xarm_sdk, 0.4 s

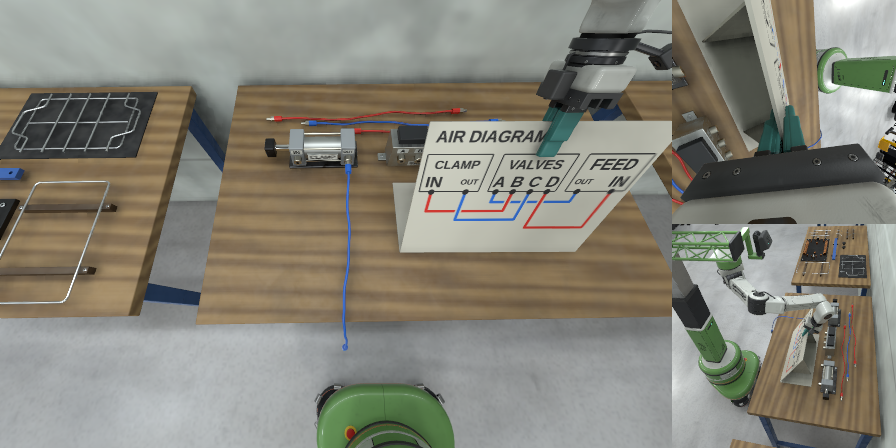R 774 -168 1087, -50 0 -87, -87 0 50, 7. Base. Head 0 69. Camera 498 195 1431, 36 0 -93, 0 -100 0
arm.set_servo_cartesian([773.7, -168.0, 1087.2, 150.1, -0.1, -89.6])
arm.set_gripper_position(64)
base.move(0.0, 0.0, 0.0)
head.move(0.0, 68.8)

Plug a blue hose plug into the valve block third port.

arm.set_servo_cartesian([773.1, -168.1, 1089.5, 150.2, 0.0, -89.5])
arm.set_gripper_position(0)
base.move(0.2, -0.1, 0.0)
